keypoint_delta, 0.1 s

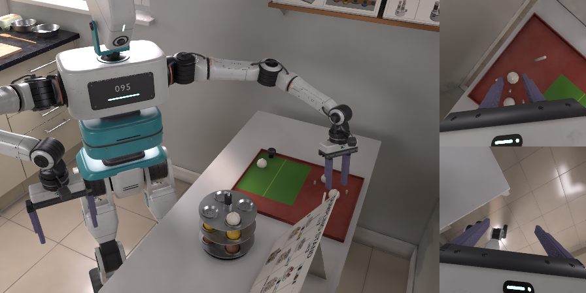R -403 819 787, 0 100 0, -89 0 -45, 128. L 433 908 1112, 8 98 -20, -93 0 -37, 54. Base. Camera 1758, 1 56 83, 100 -2 0

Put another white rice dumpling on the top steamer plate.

L501504499 B500500500
